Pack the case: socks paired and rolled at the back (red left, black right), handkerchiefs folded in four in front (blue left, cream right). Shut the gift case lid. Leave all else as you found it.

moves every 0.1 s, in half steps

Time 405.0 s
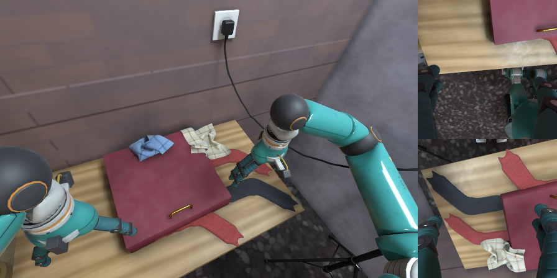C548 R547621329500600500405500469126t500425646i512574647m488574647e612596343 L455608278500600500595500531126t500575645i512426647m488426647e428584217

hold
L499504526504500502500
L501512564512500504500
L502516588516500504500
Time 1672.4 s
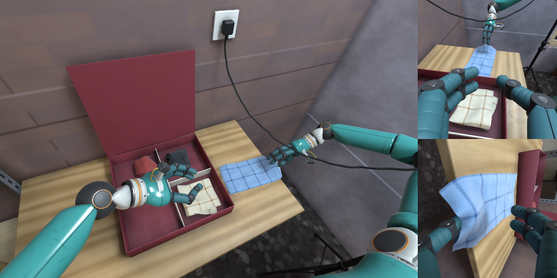C548 R582666371423556469448417479065t500458645i512541646m488541647e669602335 L502621321577544547552500414025t500521646i512480647m488480647e433597222

R510500504
R508502502
R504502502
hold
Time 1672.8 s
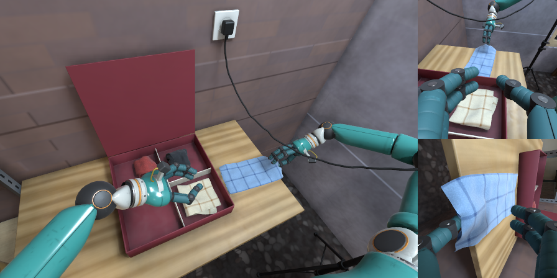C548 R584666372423556469448417479065t500458645i512541646m488541647e669602335 L502621321577544547552500414025t500521646i512480647m488480647e433597222

hold
hold
R506500502
R508500504
R506500502
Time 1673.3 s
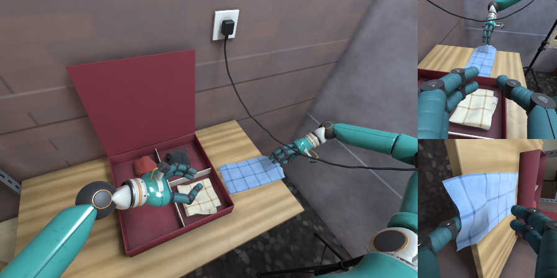C548 R585666372423556469448417479065t500458645i512541646m488541647e669602335 L502621321577544547552500414025t500521646i512480647m488480647e433597222

hold
hold
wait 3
R496502498
R492502496
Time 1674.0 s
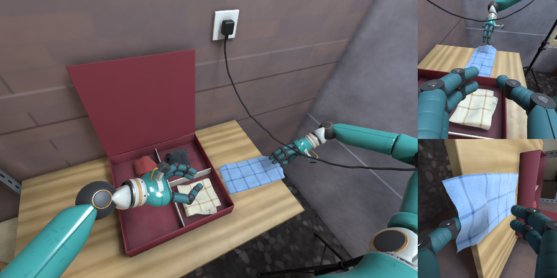C548 R585666372423556469448417479065t500458645i512541646m488541647e669602335 L502621321577544547552500414025t500521646i512480647m488480647e433597222

R490502496
R490502496
R490500496
R492498498
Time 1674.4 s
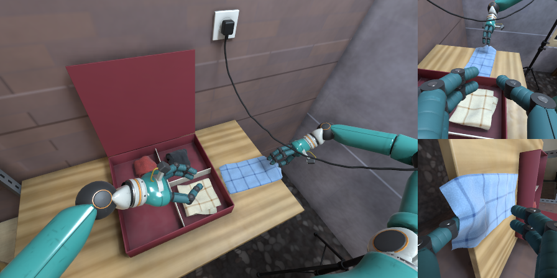C548 R582666371423556469448417479065t500458645i512541646m488541647e669603335 L502621321577544547552500414025t500521646i512480647m488480647e433597222

hold
hold
hold
R500504500t500502500i500499500m500499500
R502508500500500502500t500506500i500496500m500496500
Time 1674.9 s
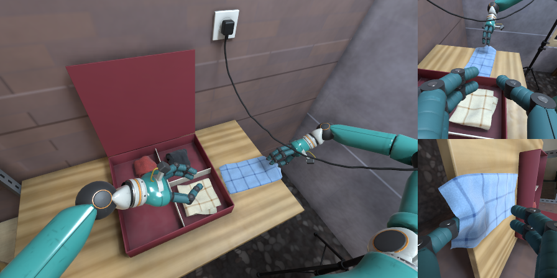C548 R582667371423556469448417479064t500459645i512540646m488540647e668603335 L502621321577544547552500414025t500521646i512480647m488480647e433597222

R504508502t500505500i500495500m500495500
R506506502t500505500i500495500m500495500
R506506502t500505500i500495500m500495500
R506508502500500502500t500505500i500495500m500495500
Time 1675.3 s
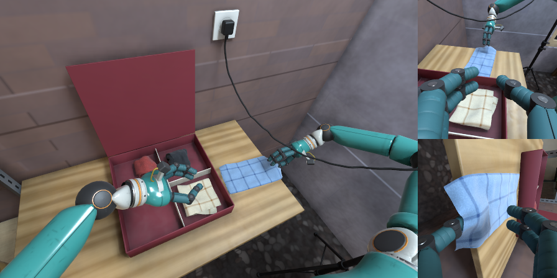C548 R583668371423555469449417479052t500466645i512535646m488534647e669604335 L502621321577544547552500414025t500521646i512480647m488480647e433597222

R504508502t500505500i500495500m500495500
R504506502t500505500i500492500m500492500
R504506502498500502500t500505500i500495500m500495500
R506506502t500505500i500492500m500495500
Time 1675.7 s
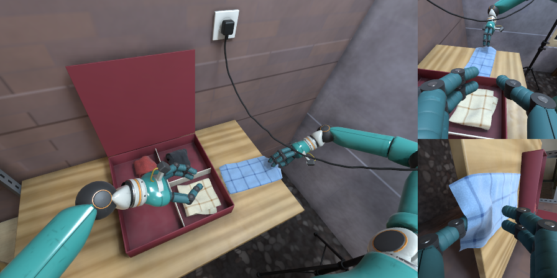C548 R584670372422554468450416480040t500471645i512528646m488528647e669605336 L502621321577544547552500414025t500521646i512480647m488480647e433597222

R504506502t500505500i500495500m500495500
R504506502500500502500t500505500i500495500m500495500
R504506502t500505500i500495500m500495500
R504506502498500504500t500505500i500495500m500495500
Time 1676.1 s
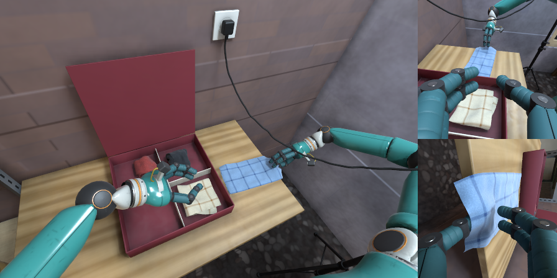C548 R585671372421553468451415480028t500477645i512522646m488523647e669606336 L502621321577544547552500414025t500521646i512480647m488480647e433597222

R504506502t500505500i500495500m500495500
R504504502500500502500t500505500i500495500m500495500
R502502500500500502500t500505500i500495500m500495500
R502502500t500505500i500495500m500495500e504516496 Le500500500
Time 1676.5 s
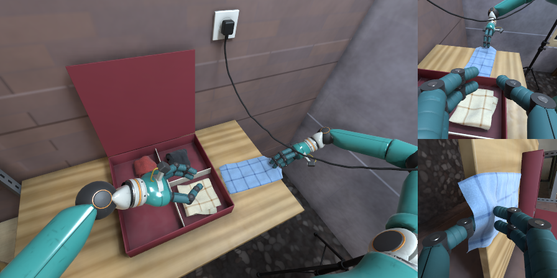C548 R586672372420551468453414481015t500484645i512515646m488516647e669608336 L502621321577544547552500415025t500521646i512480647m488480647e433597222

R502502502t500505500i500495500m500495500
Rt500505500i500495500m500495500
R502500500500500502500t500505500i500495500m500495500
R502500500t500505500i500495500m500495500e504508496
